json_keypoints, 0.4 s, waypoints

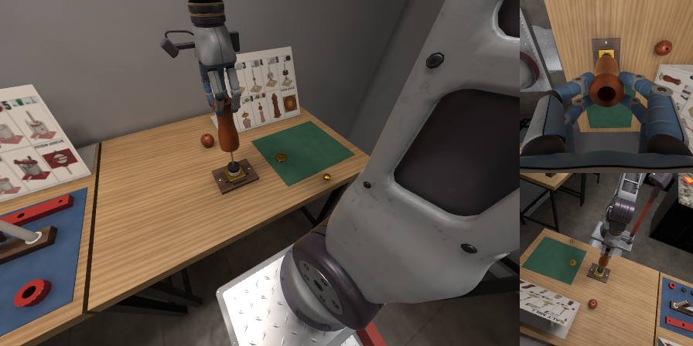R 695 41 274, 0 0 -100, 100 0 0, 32, tips 19 -24 146, 18 25 146, -18 25 146, -18 -24 146. Camera 299 153 483, 57 -31 -76, -48 -88 0
{"arm": {"points": [695.4, 40.4, 394.4, 668.7, 40.7, 274.5, 721.0, 40.5, 274.2], "thumb": [18.7, -23.6, 146.1], "index": [18.4, 24.7, 145.9], "middle": [-18.4, 24.8, 146.0], "ring": [-18.4, -24.1, 146.0]}}

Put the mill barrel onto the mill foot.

{"arm": {"points": [695.6, 40.2, 383.0, 676.1, 40.5, 263.1, 713.8, 40.4, 262.9], "thumb": [18.8, -13.0, 142.3], "index": [19.4, 9.7, 141.7], "middle": [-17.4, 8.8, 141.3], "ring": [-17.4, -10.1, 142.0]}}
